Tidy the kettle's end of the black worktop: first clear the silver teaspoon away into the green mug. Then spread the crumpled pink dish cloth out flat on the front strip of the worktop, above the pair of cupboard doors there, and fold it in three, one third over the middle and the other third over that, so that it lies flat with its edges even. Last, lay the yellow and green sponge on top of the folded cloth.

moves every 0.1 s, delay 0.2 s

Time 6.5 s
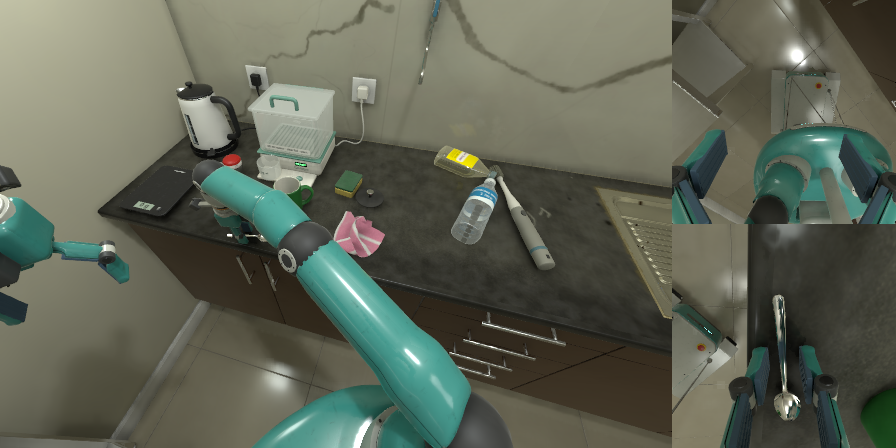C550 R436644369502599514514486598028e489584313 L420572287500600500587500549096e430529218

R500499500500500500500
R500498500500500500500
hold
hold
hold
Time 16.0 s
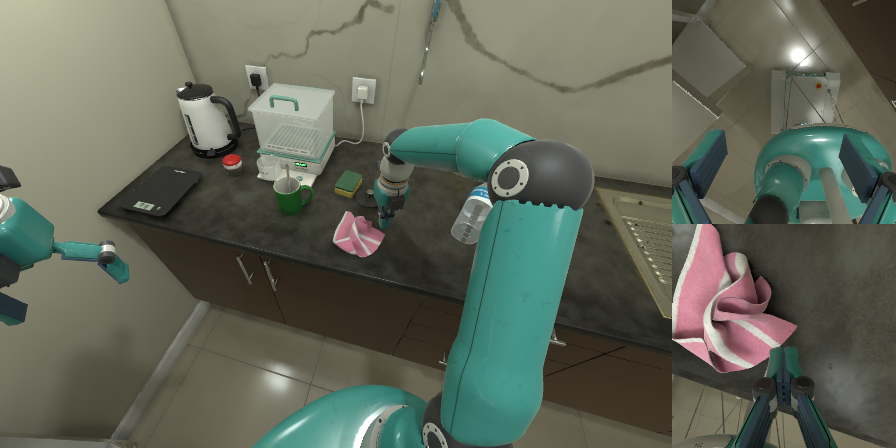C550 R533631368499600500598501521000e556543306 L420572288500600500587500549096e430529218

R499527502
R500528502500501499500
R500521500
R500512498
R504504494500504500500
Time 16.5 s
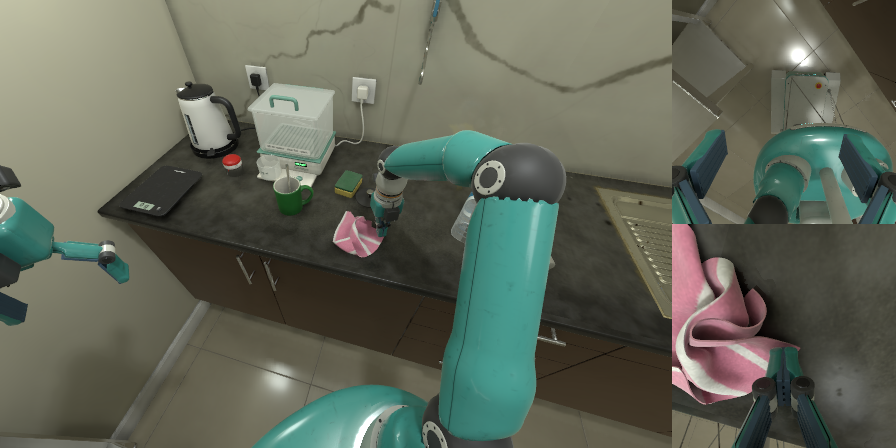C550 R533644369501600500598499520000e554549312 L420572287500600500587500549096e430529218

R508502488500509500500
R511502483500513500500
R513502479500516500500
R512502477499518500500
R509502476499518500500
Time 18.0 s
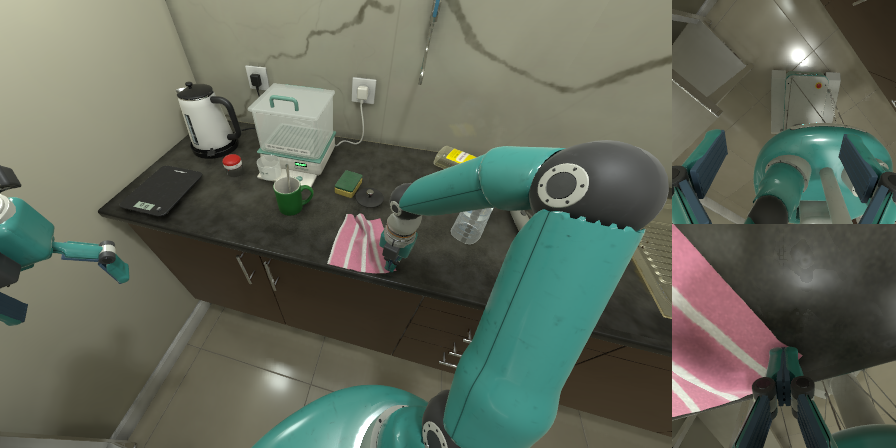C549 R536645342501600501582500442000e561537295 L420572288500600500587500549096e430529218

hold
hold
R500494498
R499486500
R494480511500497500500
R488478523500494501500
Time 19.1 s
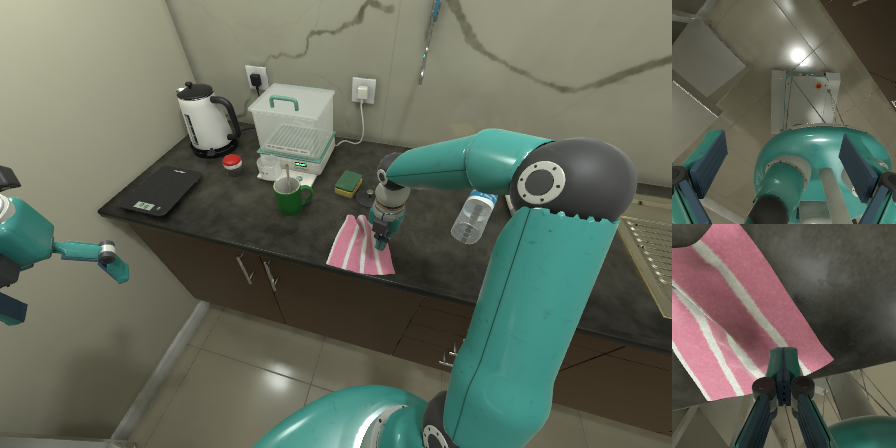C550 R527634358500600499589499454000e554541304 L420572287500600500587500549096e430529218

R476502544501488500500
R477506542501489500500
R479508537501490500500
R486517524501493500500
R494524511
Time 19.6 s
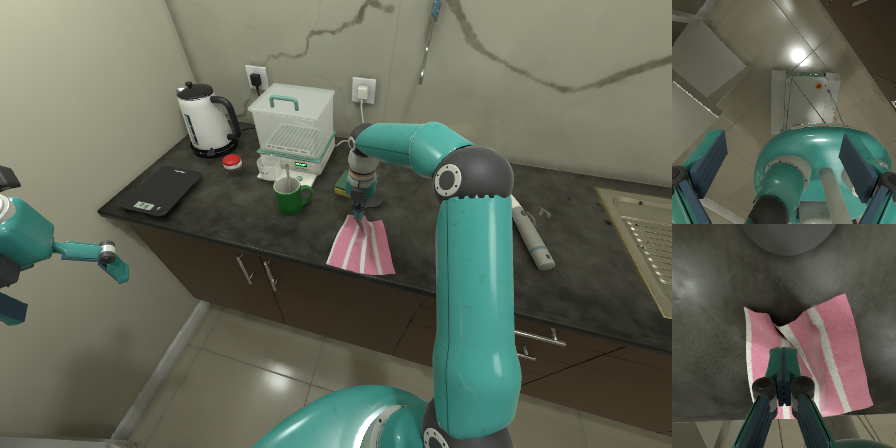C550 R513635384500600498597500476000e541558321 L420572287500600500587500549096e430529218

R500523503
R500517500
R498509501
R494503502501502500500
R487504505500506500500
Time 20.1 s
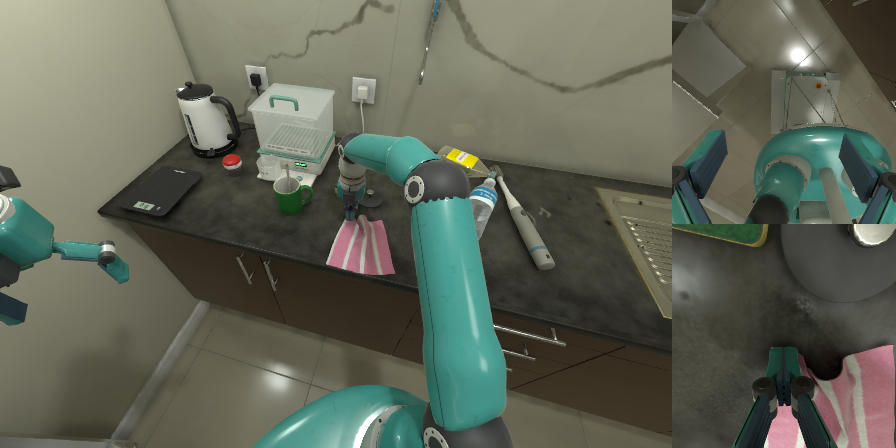C550 R511645387500600499598500479000e538564325 L420572288500600500587500549096e430529218

R480504508500508500500
R477504509500509500500
R476504509499510500500
R476504509499510501500
R477504509500510500500
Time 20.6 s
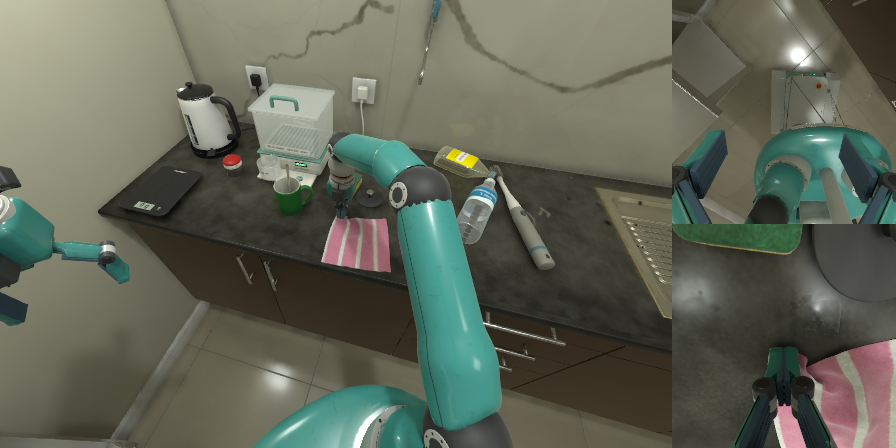C549 R503645391500600500594500466000e530571328 L420572288500600500587500549096e430529218

R482504508500508500500
R486502505500505500500
R493494501500503500500
R499484496
R504473486
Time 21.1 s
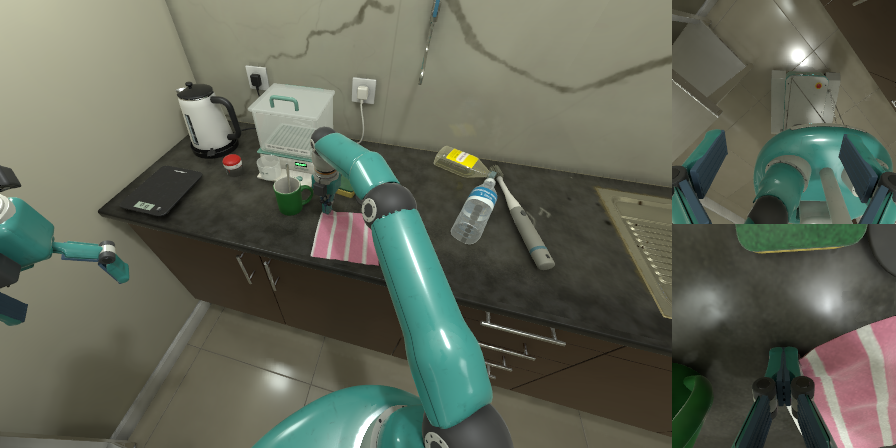C550 R493644395500600499588499453000e523579330 L420572287500600500587500549096e430529218

R507468476500500500510
R510468467500500500506
R512471460500499500534
R514474456500496500500
R516477455499492500540
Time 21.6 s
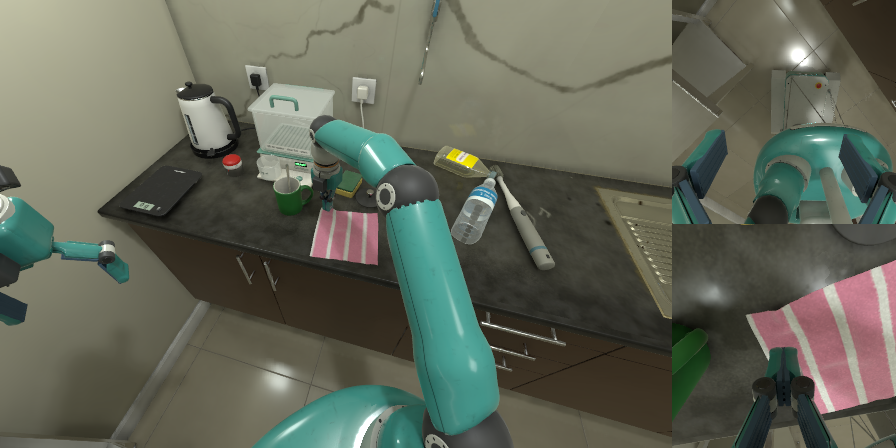C550 R497629380500600500589500454002e532557319 L420572287500600500587500549096e430529218

R517478456499490500540
R516480457499489500540
R513484464499491500540
R510488474499494500540
R506493486499496500539
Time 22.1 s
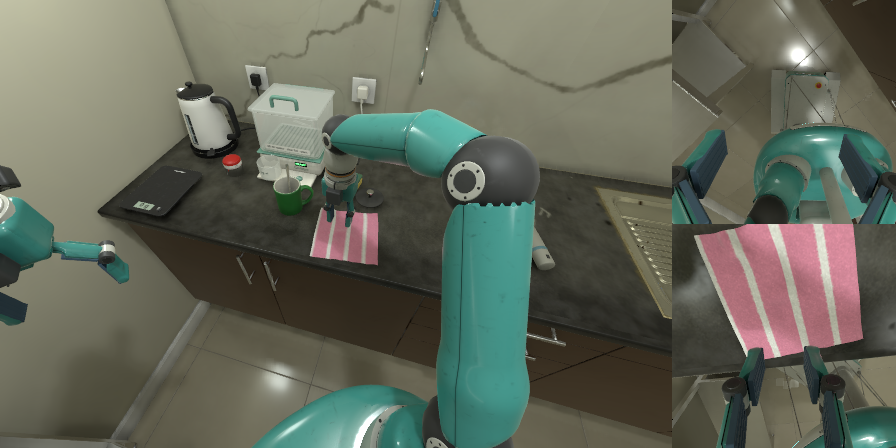C550 R505619359500600500595500468050e545539301 L420572288500600500587500549096e430529218

hold
hold
hold
R495503505500499500490
R489508511500498500463
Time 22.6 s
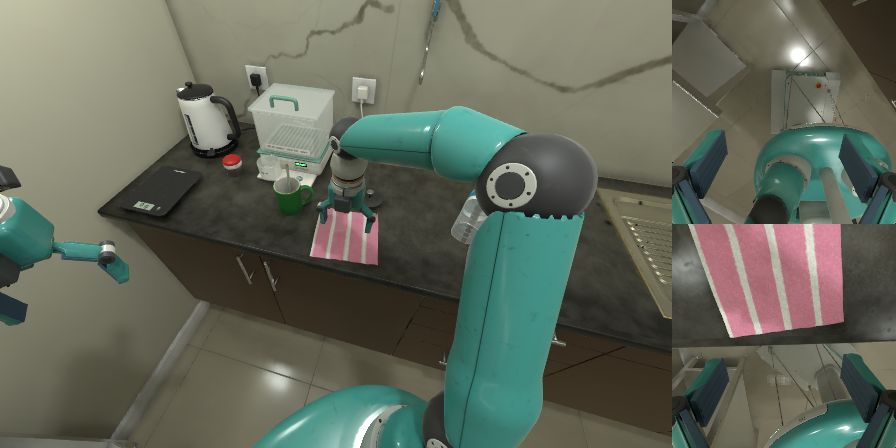C550 R507617354500600500596500473096e547537299 L420572287500600500587500549096e430529218

R480516519500496500500
R473522526500495500460
R471525528500494500460
R472527527501494500460
R479528520501496500460
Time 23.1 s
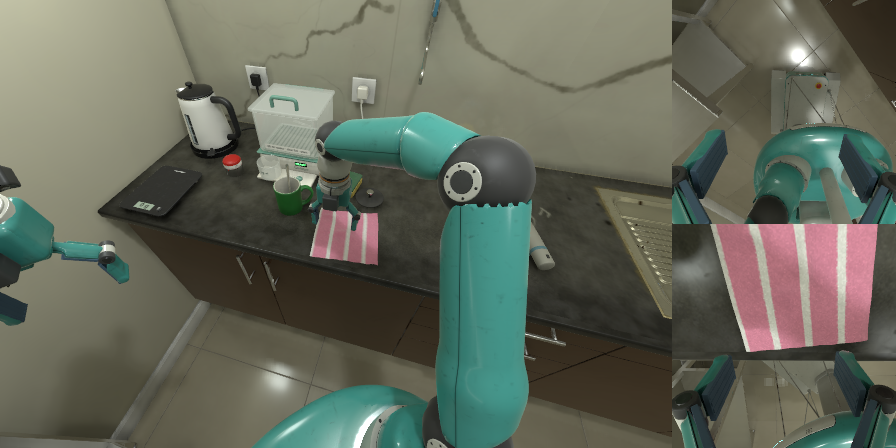C550 R497626364500600499598500479074e536547311 L420572287500600500587500549096e430529218

R488527511501498501472
R495521505501499501500
R499513501
R500506500
hold
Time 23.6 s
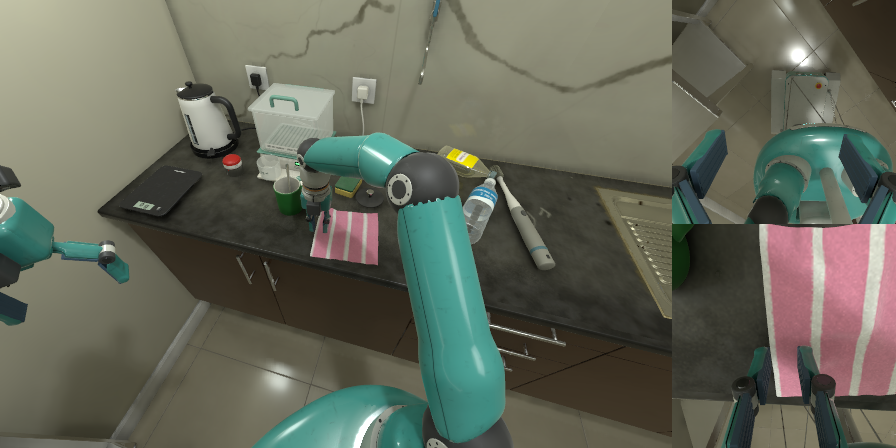C550 R489641371500600499599500484025e529556318 L420572287500600500587500549096e430529218

hold
hold
R499503499
R498507499
R499508500501499500500
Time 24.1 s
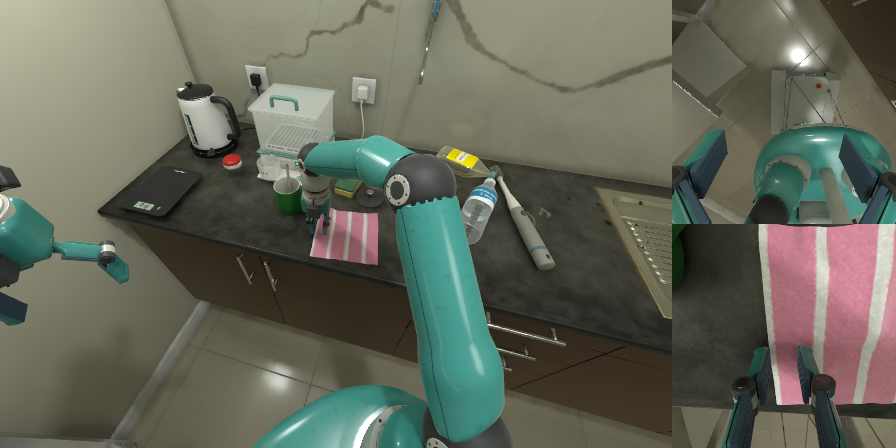C550 R488642371500600500599500484025e529556318 L420572288500600500587500549096e430529218

R500506500
R500503499500500500500
R500500499500500500493
R501500499
R503500499500500500490
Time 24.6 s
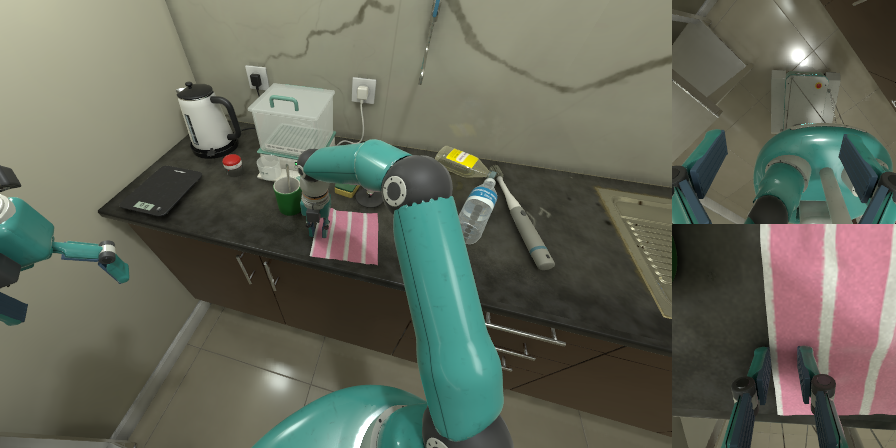C550 R488645372500600500599500485025e528557319 L420572288500600500587500549096e430529218

R504500499500500500490
R504500499500500500493
R505500499500500500494
R506500499
R505499499499500500495
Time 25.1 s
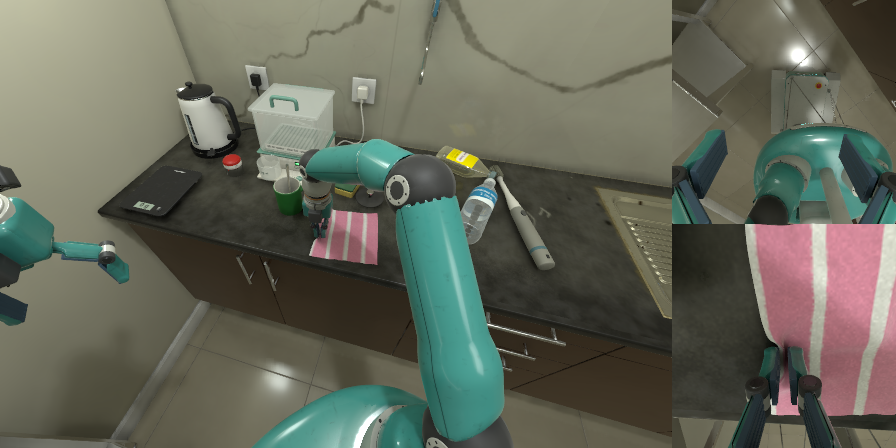C550 R490645371500600501599500485004e530557319 L420572287500600500587500549096e430529218

hold
hold
hold
hold
R501495499
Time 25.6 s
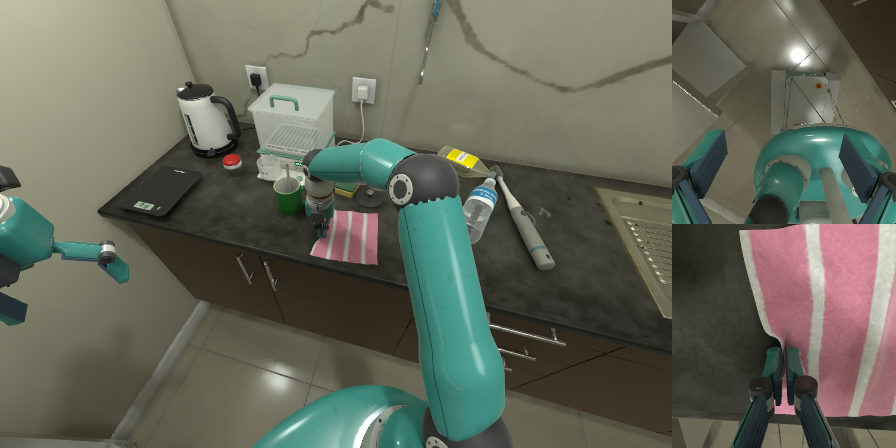C550 R491645371500600500599500485002e530557319 L420572287500600500587500549096e430529218

R502490499500501499500
R505486498500501498500
R508485498500500497500
R511487498500500497500
R514490498500500497500
R516494497499500497500
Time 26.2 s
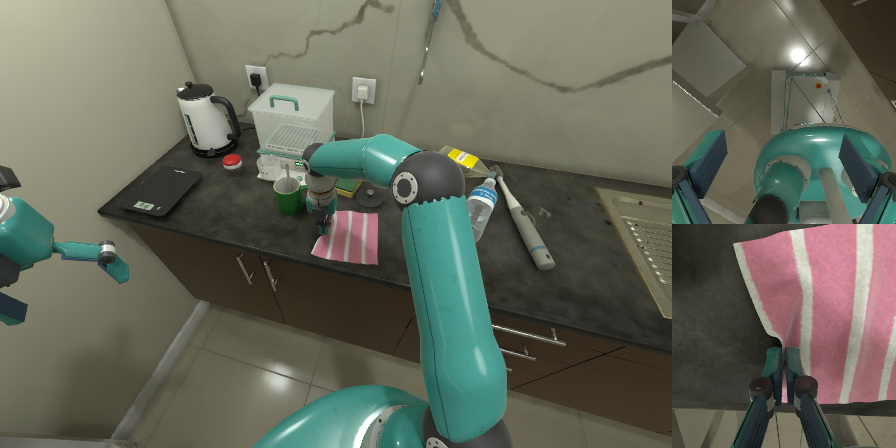C550 R494639371503600500599497485002e532554317 L420572287500600500587500549096e430529218

R516497497499500497500
R516502497499500496500
R514506498500500496500
R511510498500500497500
R510511498500500497500
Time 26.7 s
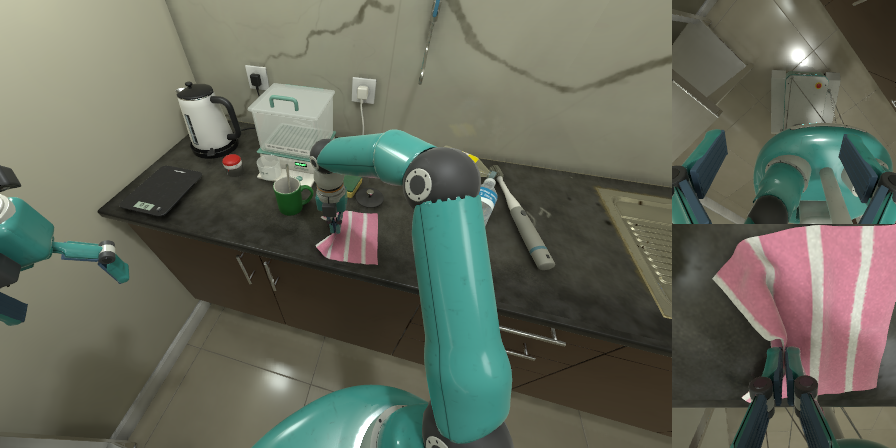C550 R503639369510599499598490485002e535552316 L420572287500600500587500549096e430529218

R507509499
R503505500500500499513
R502502499
R502499499500500500517
R503498499
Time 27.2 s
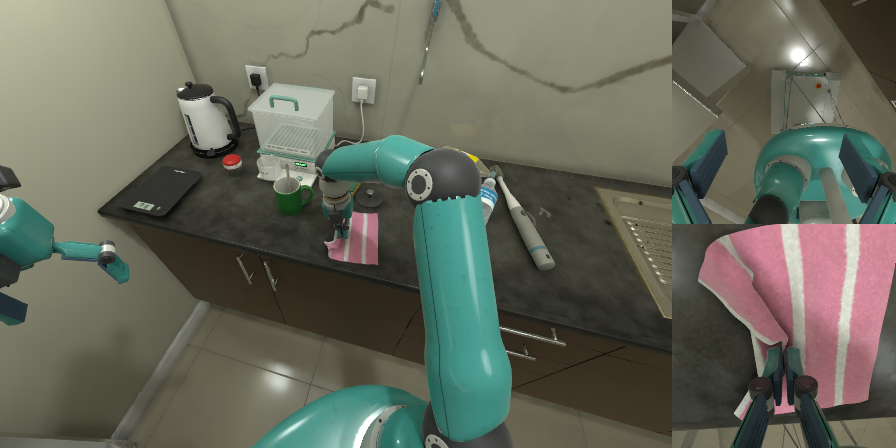C550 R506644369513599498598486485007e535554317 L420572287500600500587500549096e430529218

R504498499
R507499498
R509499498
R510498498
R511497498
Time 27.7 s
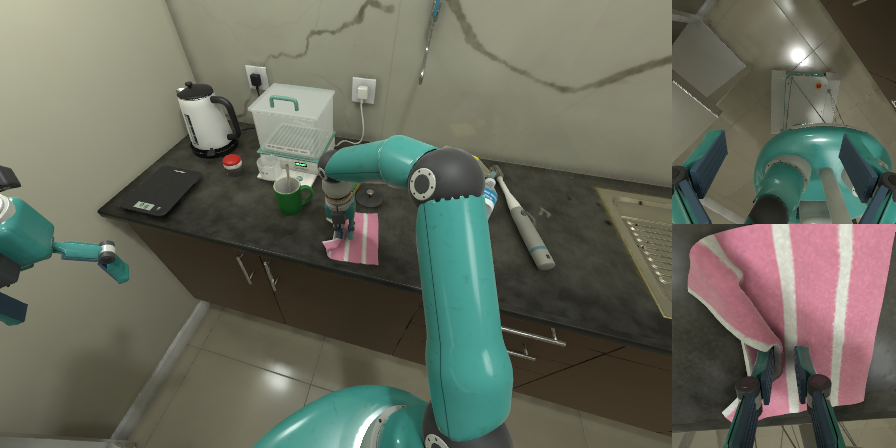C550 R509644368513599498598487485019e538552316 L420572287500600500587500549096e430529218

R510492498
R508485498500500500514
R505477493500501501500
R501471486500503503540
R498467477501506505540
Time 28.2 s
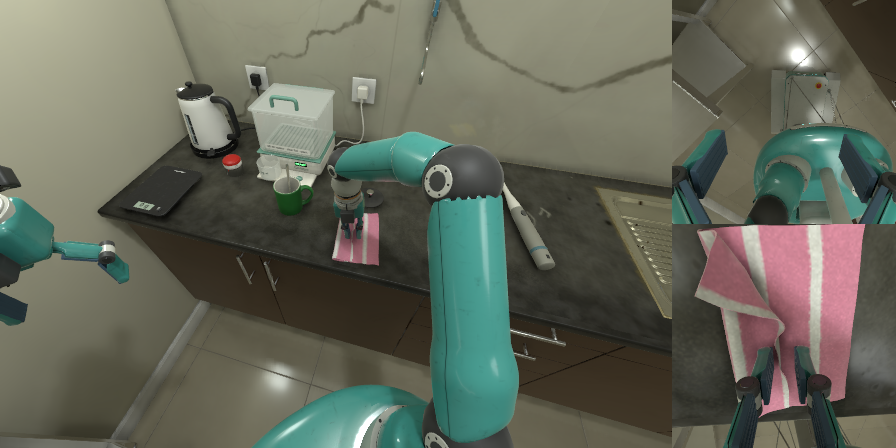C550 R513639367513599498598487484021e542548313 L420572287500600500587500549096e430529218

R497467469502507507540
R497471470501507507540
R498477476501506506532
R499487487500503504500
hold
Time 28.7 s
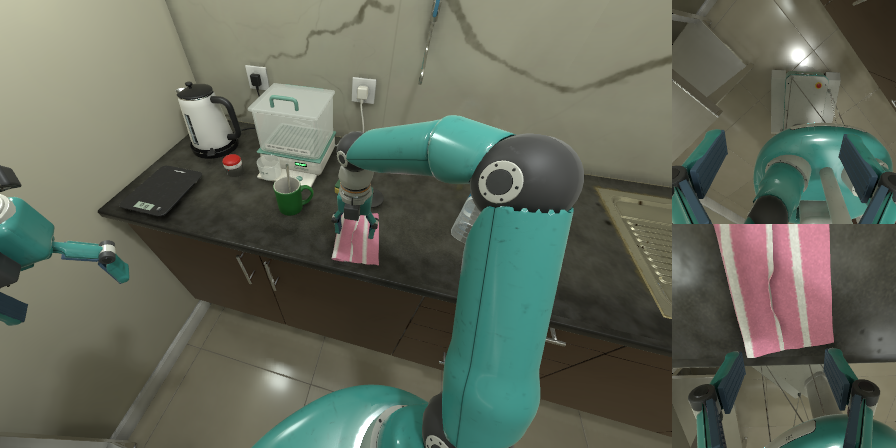C549 R512622353501600501596499472092e550537298 L420572288500600500587500549096e430529218

hold
hold
R502503510500499500488
R505508522500498500467
R508514534500497500500
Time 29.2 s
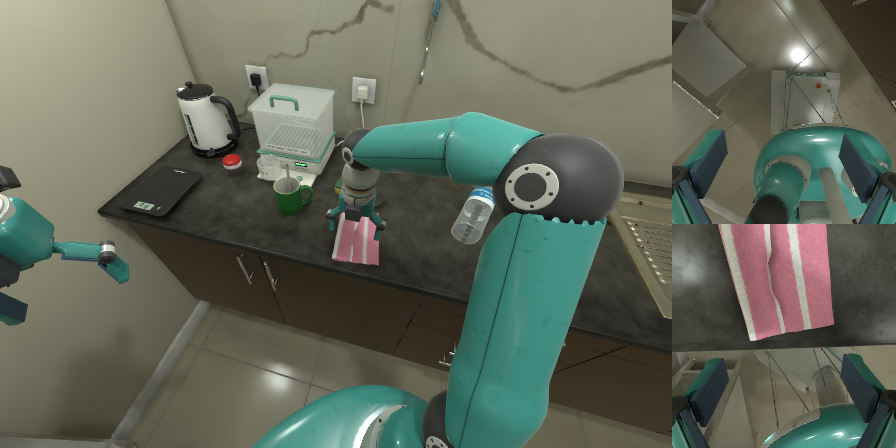C550 R512621352500600500596501472096e550537298 L420572288500600500587500549096e430529218

R510518542500496501460
R510519544500495501460
R510519543501495500460
R509520540501496500462
R508521534501496501476
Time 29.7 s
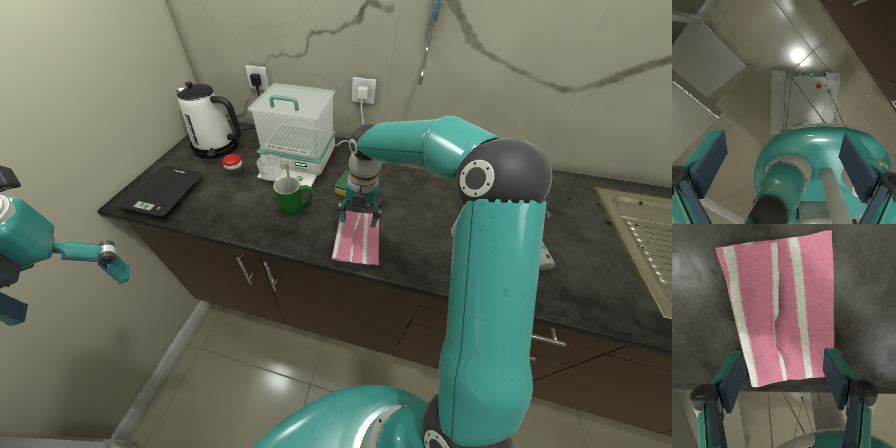C550 R517632375499600499598501480048e546549314 L420572287500600500587500549096e430529218

R506523520
R502523507
R500516501
R500508500501500500503
R500503500
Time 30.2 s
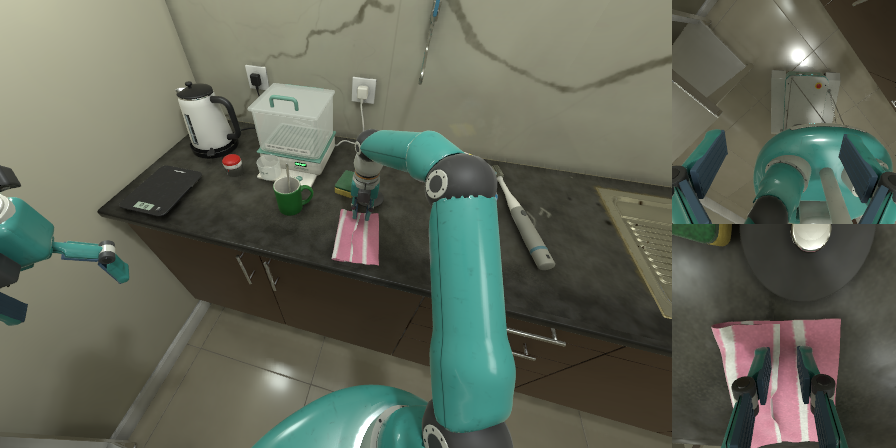C550 R520643385498600500599502484024e545560322 L420572287500600500587500549096e430529218

R499501499500500500508
R498501500
R498501500500500500505
R497501500
hold
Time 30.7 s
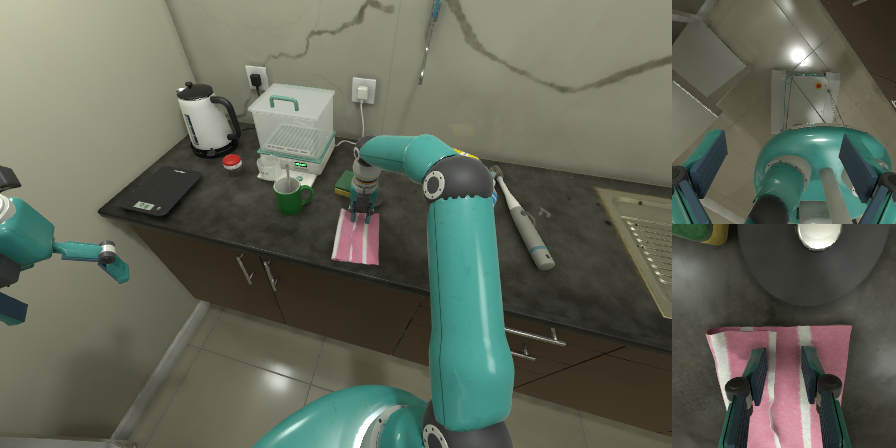C550 R519645385498600500599502484034e544560323 L420572288500600500587500549096e430529218

R498501500
R498500500
R498496499
R499489499
R500477498
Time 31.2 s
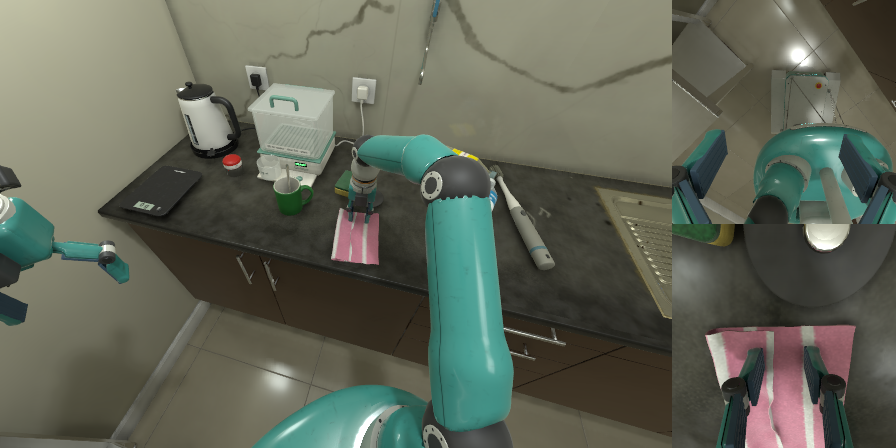C550 R518644386498600500599502484037e544560323 L420572287500600500587500549096e430529218

R500469494500501500497
R500472480500502499500
R500477466500504499491
R500480457500506499500
R500482454499506499495
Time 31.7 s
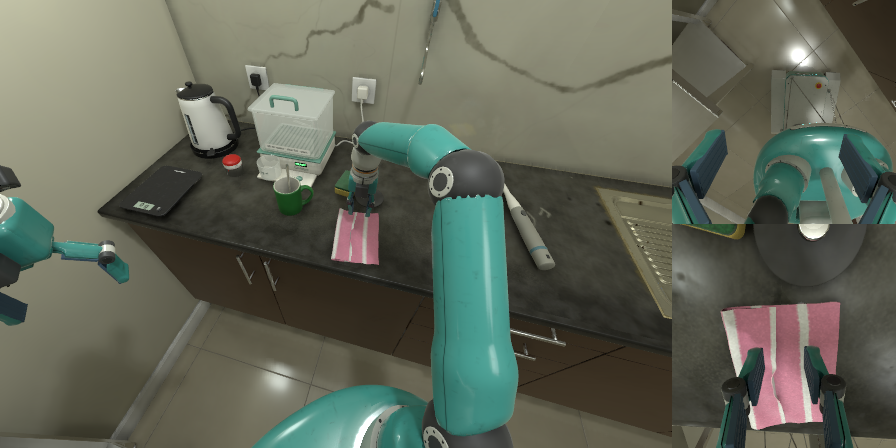C550 R518631377499600501598501480030e546550314 L420572287500600500587500549096e430529218

R499486461499505499500
R499490472499504499500
R500495485
hold
hold
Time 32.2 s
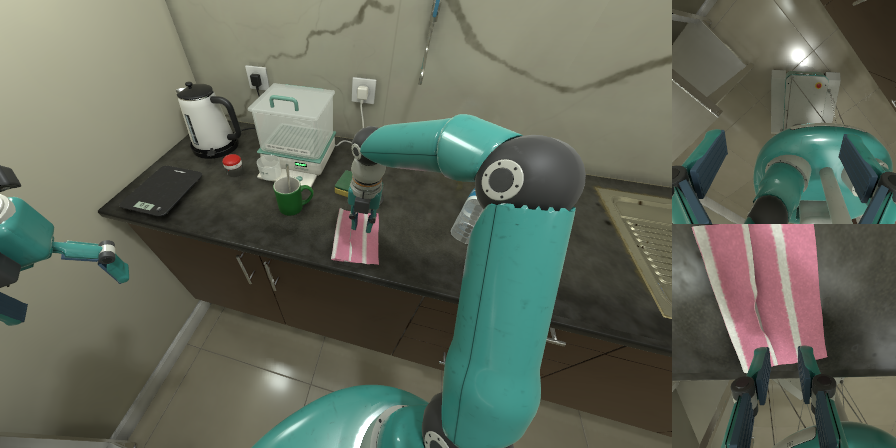C549 R517625359501600500596500472025e551539302 L420572288500600500587500549096e430529218

hold
R504501503500499500500
R509503508500497500500
R515507516500495501500
R519512522500493501500
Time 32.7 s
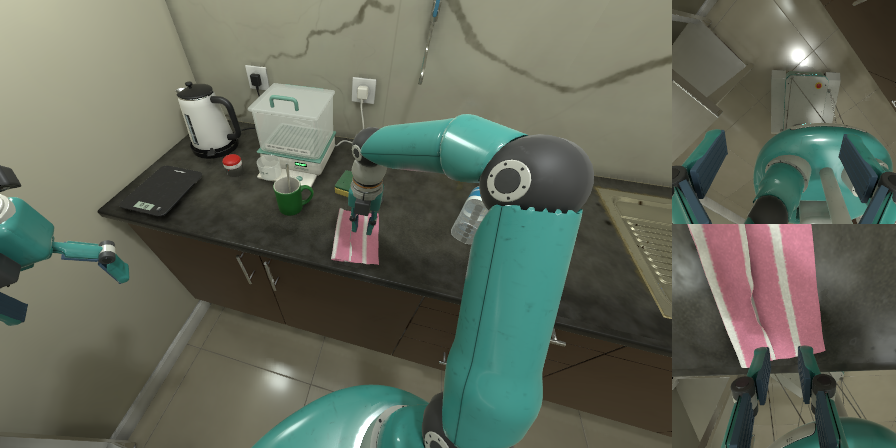C549 R519626360501600500596499474025e551540303 L420572288500600500587500549096e430529218

R520516523500492500500
R518518520500493500500
R512519513501496500500
R506519506501498500500
R503515502
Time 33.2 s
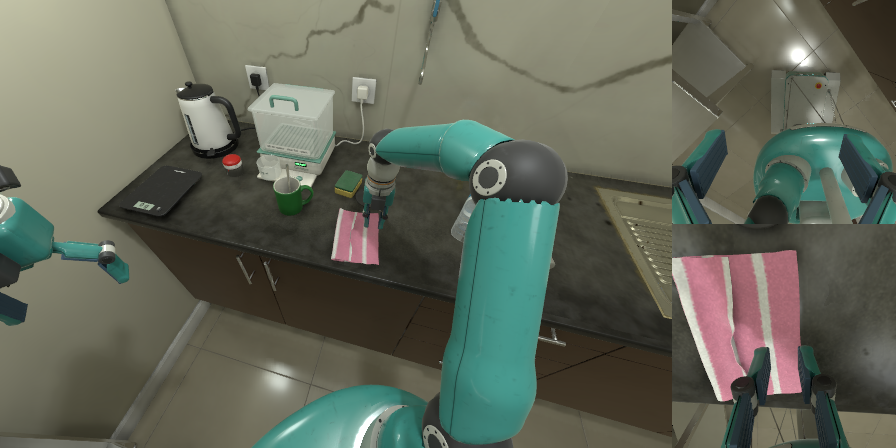C550 R528635371499600499599500486025e553547311 L420572287500600500587500549096e430529218

R501509501
R500504499
R500500499
hold
hold
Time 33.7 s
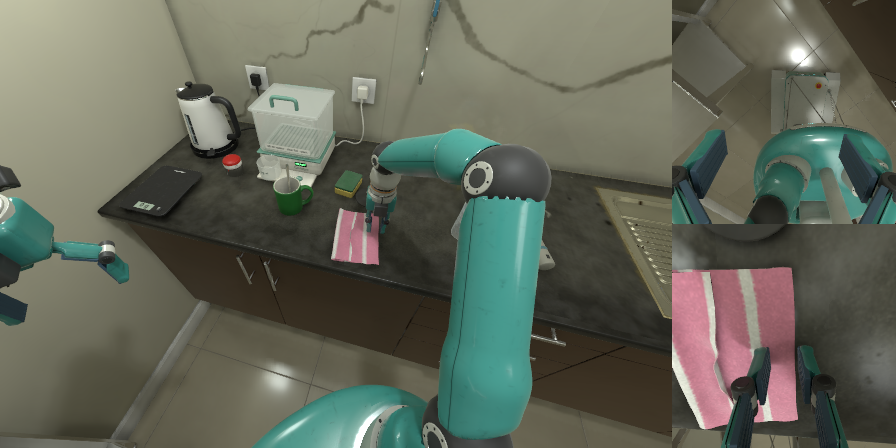C550 R529641372499600500599500487025e553549313 L420572287500600500587500549096e430529218

R500503500
R500508500500500499500
R500509499
R500506499
R500503500
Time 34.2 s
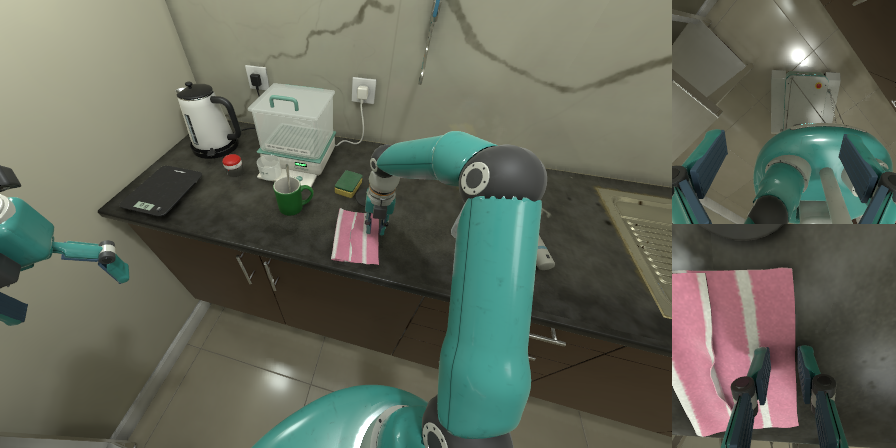C550 R529644372500600500599500487025e552550314 L420572287500600500587500549096e430529218

R500501500500500500493
R499501500
R497501500500500500487
R497501500
R497500500500500500493
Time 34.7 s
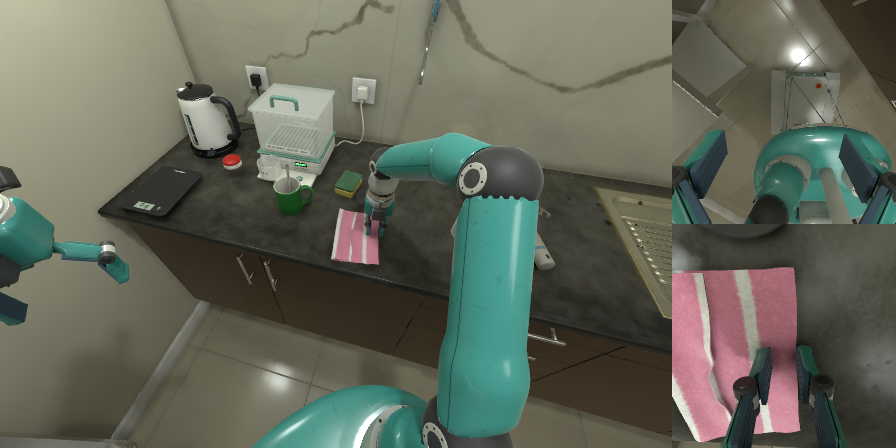C550 R528645373500600500599500487013e552551314 L420572288500600500587500549096e430529218

R495500500500500500494
R494500500
R496500500500500499495
hold
hold
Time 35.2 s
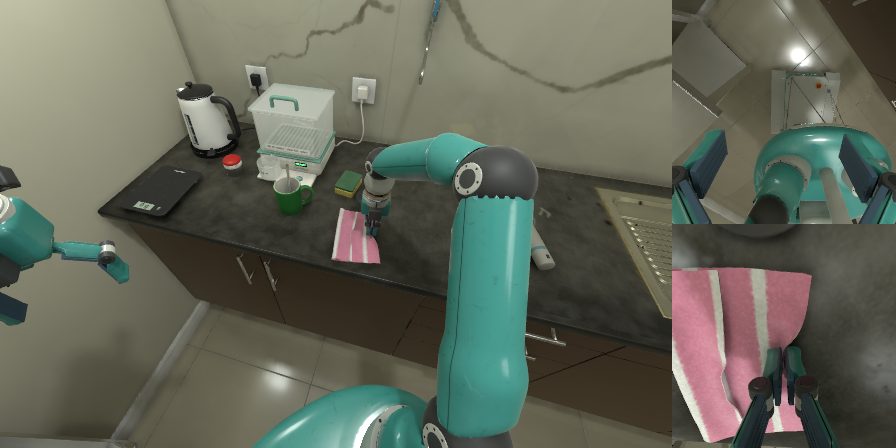C550 R526645373501600500599499487002e551551315 L420572288500600500587500549096e430529218

hold
R499495500500500501500
R497490500500500502500
R496486501500500503500
R494484500500500503500
